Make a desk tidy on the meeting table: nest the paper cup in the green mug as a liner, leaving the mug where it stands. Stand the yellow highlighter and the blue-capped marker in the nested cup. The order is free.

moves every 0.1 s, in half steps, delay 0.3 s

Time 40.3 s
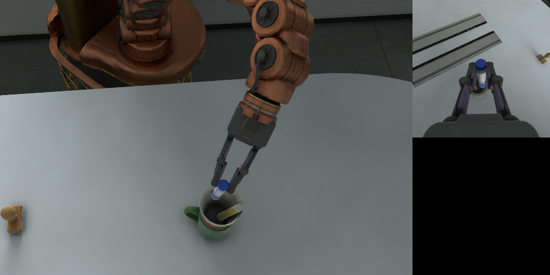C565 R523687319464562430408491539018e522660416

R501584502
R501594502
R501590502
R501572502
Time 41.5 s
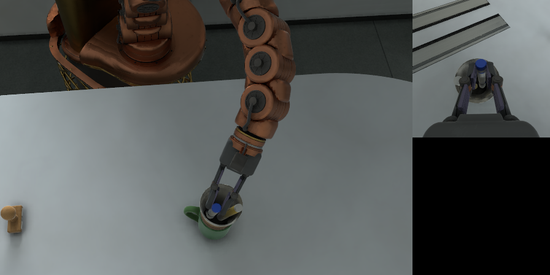C565 R523720319464561430408491539018e529670420

hold
R500498500500500500500
R501496502
R503484508
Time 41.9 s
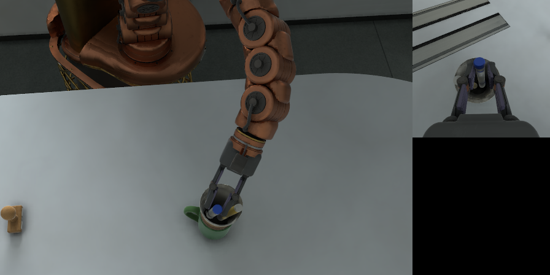C565 R523721319464562430408490539027e529670419

R507466515500500500540
R514442525500500500540
R519424531500500500540
R518418534500500500540
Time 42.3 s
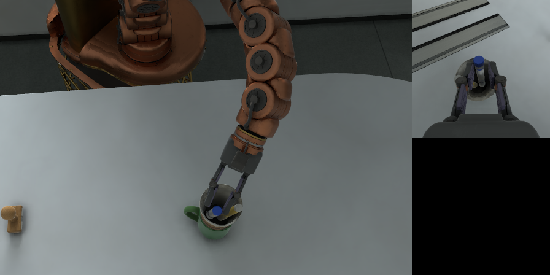C565 R524717321464562430408490539027e528669421

R517422532500500500540
R515440526500502500540
R509460518501502502540
R503480508
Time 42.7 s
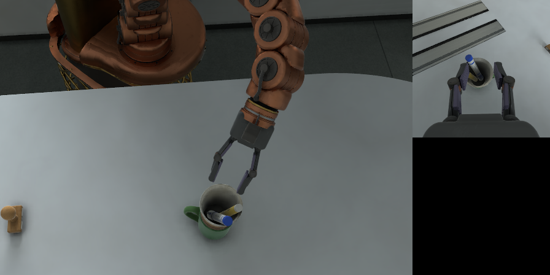C565 R528700328464562430408491539056e527662427

hold
R500502497500500500500
hold
hold
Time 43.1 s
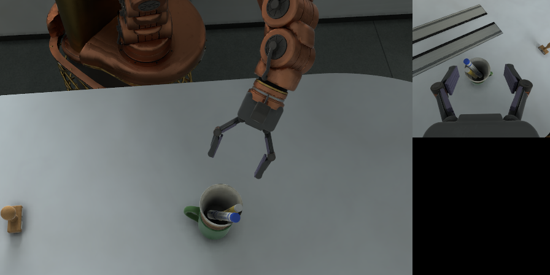C565 R529694331463562430409490539091e527660428

hold
hold
hold
hold
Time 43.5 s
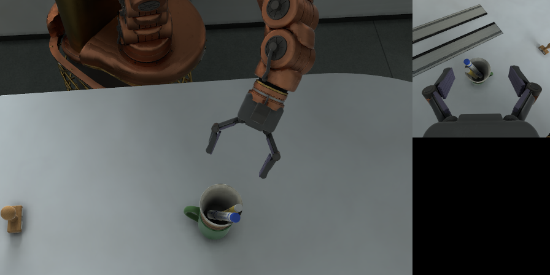C565 R529695330464562430409490539096e527660428

hold
hold
hold
hold
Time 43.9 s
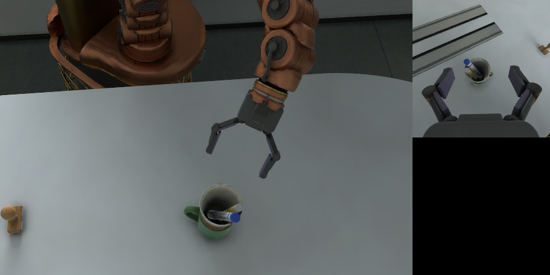C565 R529695330464562430409490539096e527660428

hold
hold
hold
hold
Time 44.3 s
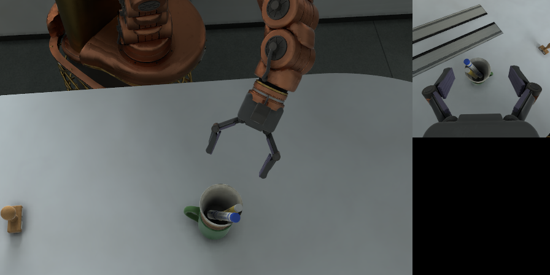C565 R529695330464562430409490539096e527660428

done
